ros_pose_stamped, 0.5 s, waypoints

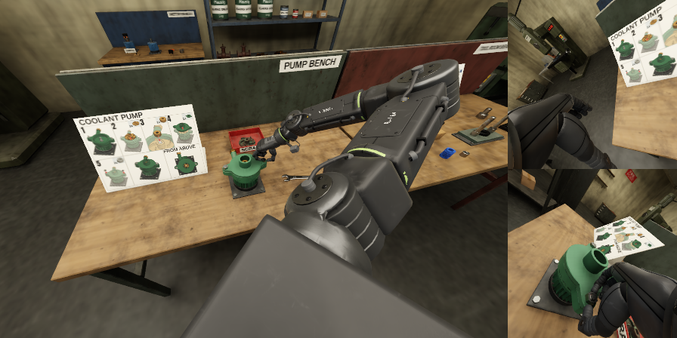R 338 -487 118, 6 3 -100, 86 50 7, 11, tips 14 20 91, 15 52 92, 5 36 62, -8 34 56, -18 33 50. L 559 102 305, 0 0 -100, -100 0 0, 81, tips 13 10 103, 18 -89 104, 3 -90 105, -11 -90 102, -24 -88 86. Base. Head -56 48. Camera 97 -67 598, 38 -56 -74, -83 -56 0
right_pose: {position: {x: 0.3385, y: -0.4866, z: 0.1175}, orientation: {x: 0.500, y: 0.865, z: 0.029, w: 0.016}}
right_gripper: {position: 0.0113}
right_thumb: {thumb_x: 0.0138, thumb_y: 0.0203, thumb_z: 0.0905}
right_index: {index_x: 0.0150, index_y: 0.0524, index_z: 0.0919}
right_middle: {middle_x: 0.0055, middle_y: 0.0361, middle_z: 0.0622}
right_ring: {ring_x: -0.0084, ring_y: 0.0336, ring_z: 0.0556}
right_little: {little_x: -0.0176, little_y: 0.0329, little_z: 0.0498}
left_pose: {position: {x: 0.5592, y: 0.1023, z: 0.3050}, orientation: {x: 0.707, y: -0.707, z: -0.001, w: 0.000}}
left_gripper: {position: 0.0806}
left_thumb: {thumb_x: 0.0126, thumb_y: 0.0103, thumb_z: 0.1033}
left_index: {index_x: 0.0177, index_y: -0.0891, index_z: 0.1042}
left_middle: {middle_x: 0.0033, middle_y: -0.0896, middle_z: 0.1052}
left_ring: {ring_x: -0.0106, ring_y: -0.0901, ring_z: 0.1021}
left_little: {little_x: -0.0237, little_y: -0.0879, little_z: 0.0857}
base: {forward: 0.0000, left: 0.0000, turn_left: 0.000}
head: {pan: -0.970, tilt: 0.830}

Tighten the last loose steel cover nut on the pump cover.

right_pose: {position: {x: 0.3383, y: -0.4874, z: 0.1178}, orientation: {x: 0.541, y: 0.841, z: 0.027, w: 0.020}}
right_gripper: {position: 0.0001}
right_thumb: {thumb_x: 0.0160, thumb_y: 0.0405, thumb_z: 0.0816}
right_index: {index_x: 0.0189, index_y: 0.0353, index_z: 0.0806}
right_middle: {middle_x: 0.0055, middle_y: 0.0361, middle_z: 0.0592}
right_ring: {ring_x: -0.0084, ring_y: 0.0336, ring_z: 0.0523}
right_little: {little_x: -0.0176, little_y: 0.0329, little_z: 0.0478}
left_pose: {position: {x: 0.5591, y: 0.1020, z: 0.3051}, orientation: {x: 0.707, y: -0.707, z: -0.002, w: 0.000}}
base: {forward: -0.0001, left: 0.0000, turn_left: 0.000}
head: {pan: -0.969, tilt: 0.830}
